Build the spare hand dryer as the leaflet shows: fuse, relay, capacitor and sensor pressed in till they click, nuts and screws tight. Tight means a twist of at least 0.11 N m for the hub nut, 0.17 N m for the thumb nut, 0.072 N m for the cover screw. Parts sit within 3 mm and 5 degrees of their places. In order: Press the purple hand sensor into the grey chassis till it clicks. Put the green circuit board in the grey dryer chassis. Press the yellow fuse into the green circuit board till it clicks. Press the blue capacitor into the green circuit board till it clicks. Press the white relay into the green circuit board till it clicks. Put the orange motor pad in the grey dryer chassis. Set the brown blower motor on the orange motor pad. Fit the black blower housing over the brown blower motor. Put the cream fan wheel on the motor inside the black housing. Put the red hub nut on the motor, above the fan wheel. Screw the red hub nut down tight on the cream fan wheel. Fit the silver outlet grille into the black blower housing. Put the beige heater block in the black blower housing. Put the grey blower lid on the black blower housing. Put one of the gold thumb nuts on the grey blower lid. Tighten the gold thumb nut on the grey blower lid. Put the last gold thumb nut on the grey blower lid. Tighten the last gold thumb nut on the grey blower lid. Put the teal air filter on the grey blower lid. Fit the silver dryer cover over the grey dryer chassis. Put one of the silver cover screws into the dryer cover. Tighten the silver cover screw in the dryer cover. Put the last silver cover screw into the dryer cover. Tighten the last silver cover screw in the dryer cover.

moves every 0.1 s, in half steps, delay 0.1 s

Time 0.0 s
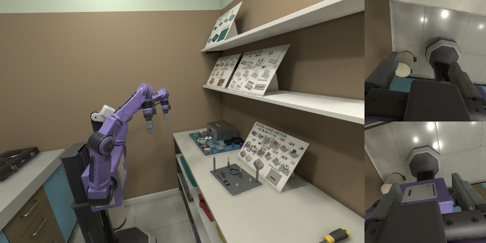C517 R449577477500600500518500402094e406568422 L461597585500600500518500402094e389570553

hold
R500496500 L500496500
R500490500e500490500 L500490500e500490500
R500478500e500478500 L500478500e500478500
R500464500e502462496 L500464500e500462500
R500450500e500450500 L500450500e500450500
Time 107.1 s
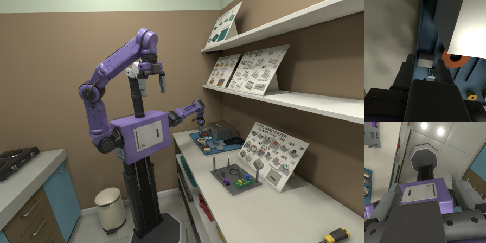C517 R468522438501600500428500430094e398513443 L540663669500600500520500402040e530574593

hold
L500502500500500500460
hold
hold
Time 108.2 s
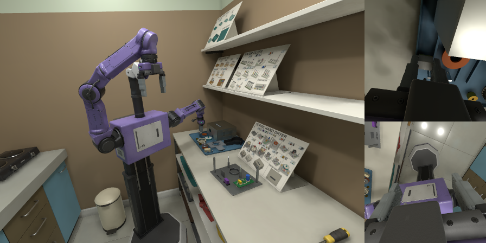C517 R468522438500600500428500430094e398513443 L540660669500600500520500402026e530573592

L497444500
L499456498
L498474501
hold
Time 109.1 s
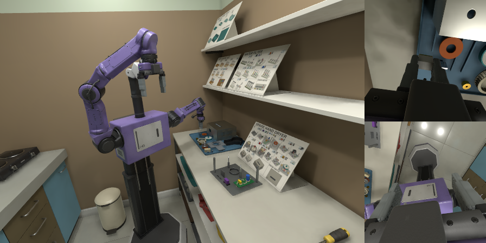C517 R468522438501600500428500430094e398513443 L540652669500600500520500402026e531569590

L519490403
L524486372500496500500
L526486351
L527486342498498501500
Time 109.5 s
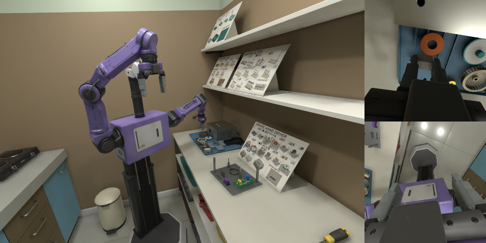C517 R468522438500600500428500430094e398513443 L543650653501600501522501403026e536557578

L526486341498498501500e517432379
L526486341e510440377
L526486341498496501500e501448376
L526486341e493452377
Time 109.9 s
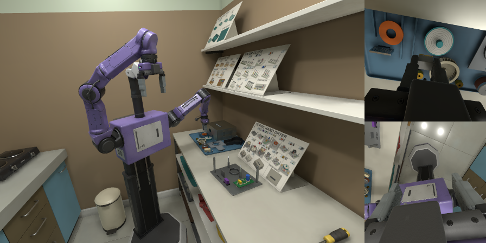C517 R468522438500600500428500430094e398513443 L548648629501600501523501403026e538546559

L527486342e485456377
L527484342498498501500e477460379
L527484342498496501500e469466379
L527486342e461470380
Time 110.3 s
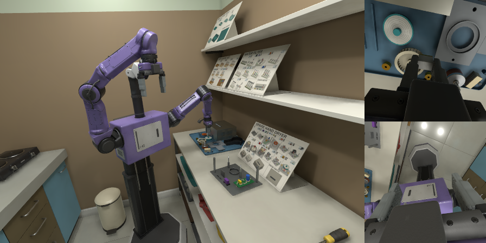C517 R468522438500600500428500430094e398513443 L552646605501600501525501403026e535540540

L527486342498496501500e453476381
L527486342e447480385
L527484342497496500500e440486390
L528484344e434488395
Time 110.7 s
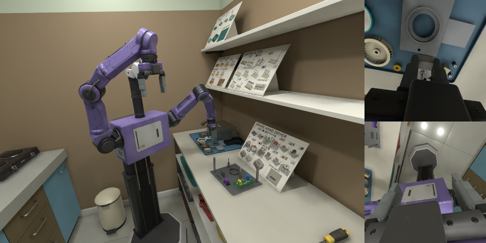C517 R468522438500600500428500430094e398513443 L556644581500600501526501404026e527536521

L527484342497496500500e431494402
L527484342e429498408
L529484341498496501500e426502415
L529486341e426504425
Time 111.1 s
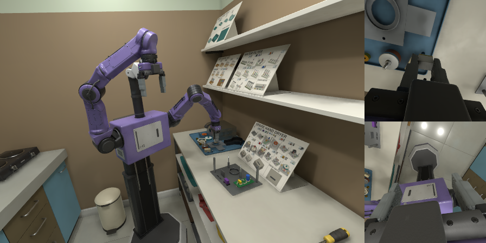C517 R468522438500600500428500430094e398513443 L560641557500600501528501404026e516536506

L530486343
L530486343497496500500e436494460
L529484341e447480484
L529484341497496500500e458472503
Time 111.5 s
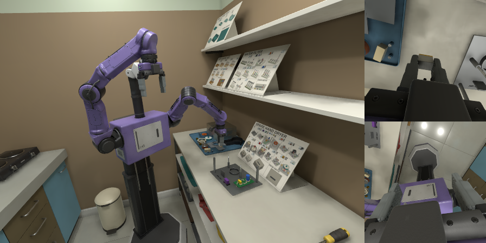C517 R468522438501600500428500430094e398513443 L565639530500600501530501405026e506536498

L529484341e472470513
L530484340499496498500e486476518
L530488340e500484517
L530492340499496498500e512496513
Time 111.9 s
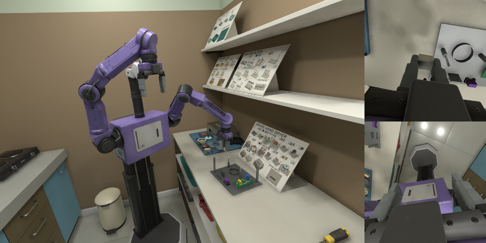C517 R468522438501600500428500430094e398513443 L569638509500600501531501405026e503532499

L530494340e516512498
L530496343497496500500e523522491
L530498343e525536477
L528500344497496500500
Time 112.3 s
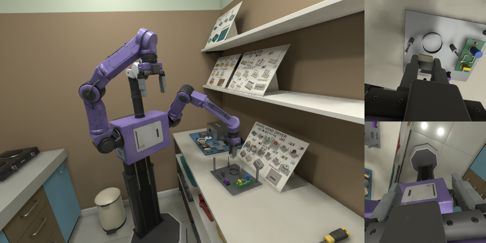C517 R468522438501600500428500430094e398513443 L574637482500600501533501406026e506535498

L528512347
L525528356
L520558384499498498500
L515582415
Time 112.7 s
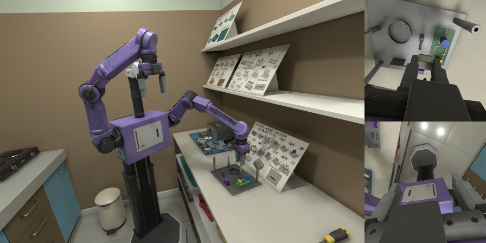C517 R468522438501600500428500430094e398513443 L578642461500600501535501406026e510545492

L508586450
L505574476
L501548492
hold
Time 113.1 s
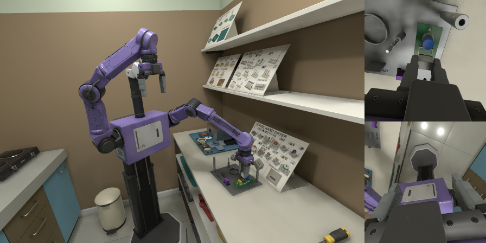C517 R468522438501600500428500430094e398513443 L579652456500600501535500406026e514554489

hold
hold
hold
hold
L501512502
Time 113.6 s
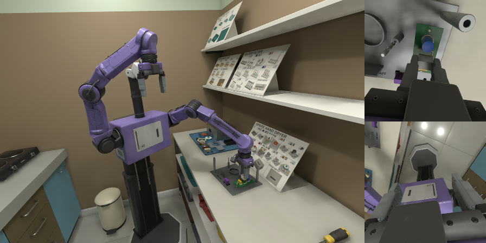C517 R468522438501600500428500430094e398513443 L579653456501600500535500406026e514555489

L500524500
L500532500502500499500
L500530500
L500528500
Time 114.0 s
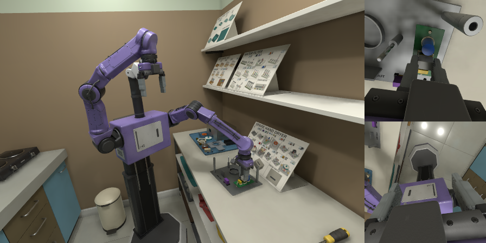C517 R468522438501600500428500430094e398513443 L579658456501600501535501406026e515557488

L500524500
L500516500
hold
hold
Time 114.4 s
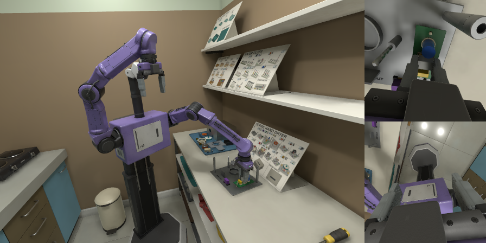C517 R467522438501600500428500430094e398513443 L578659456501600500535500406026e516558488

hold
L500510500
L500504500
L500500500
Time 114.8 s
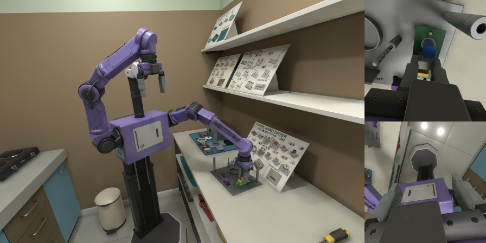C517 R468522438501600500428500430094e398513443 L578659456501600501535500406026e516558488

L500496500
hold
hold
L500496500499500498500
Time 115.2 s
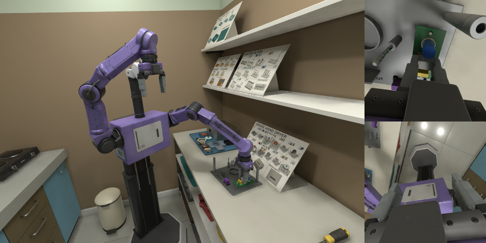C517 R468522438501600500428500430094e398513443 L578658456501600501535501406026e515558488

hold
hold
hold
L500502500
L500504500500500500515
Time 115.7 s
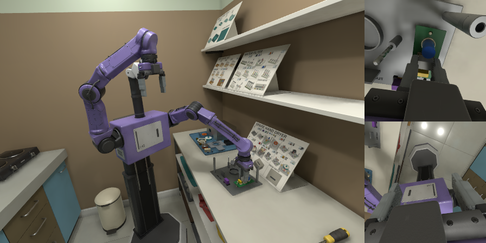C517 R468522438501600500428500430094e398513443 L578658456501600501535500406026e515557488

L500504500500500500513
hold
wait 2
L500500500
hold
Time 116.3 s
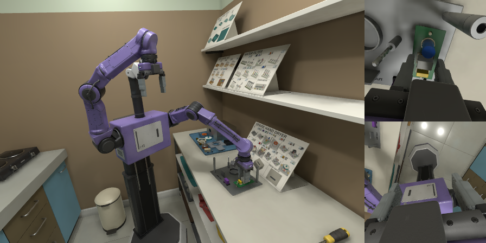C517 R468522438501600500428500430094e398513443 L579659456501600501535500406039e515558488

hold
L500474500
L501446502500498500500e482472503
L499416508500496500500
L496406522500492500503
L492418550500480500500e479430530
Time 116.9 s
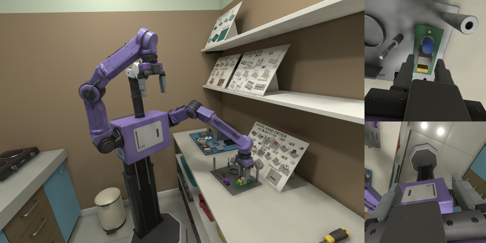C517 R468522438500600500428500430094e398513443 L579651457501600500536500407039e512552489

L486440579500468500506e481426538
L482466612501456502500e480430541
L477484632501448502503e480438537
L478494647501444502500e481446536
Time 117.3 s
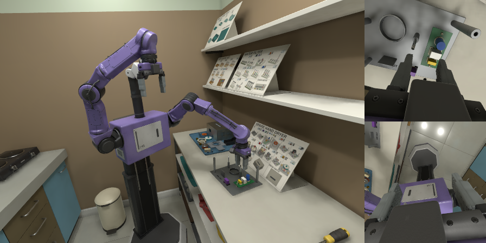C517 R468522438501600500428500430094e398513443 L577641469502600500551500414048e509541495

L476498651501440502503
L475500654500440500500
L474500652500440500503
L475502654500440500500
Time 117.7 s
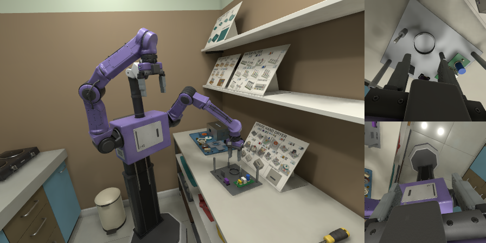C517 R468522438500600500428500430094e398513443 L573641492501600501575500434054e507533501

L475504654501440502503
L475506654501438502500
L474508652501438502503e517484537
L474510652500438500500e521488539
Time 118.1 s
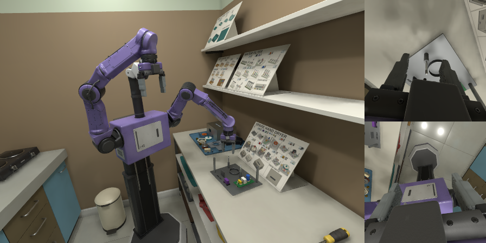C517 R468522438501600500428500430094e398513443 L570642515501600500592500461060e509529508

L474510652501440502503
L475510654500440500500
L475508654503440500500
L475508654503440500500
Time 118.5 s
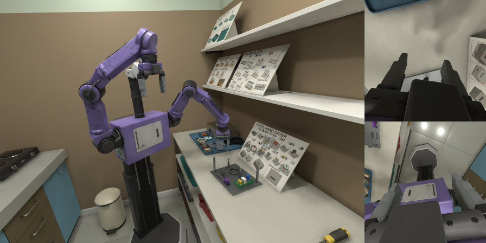C517 R468522438501600500428500430094e398513443 L566643538500600500600500492063e513528515

L477508652503440500500
L474510652502440499500
L475510654502440499505
L475510654500440500500
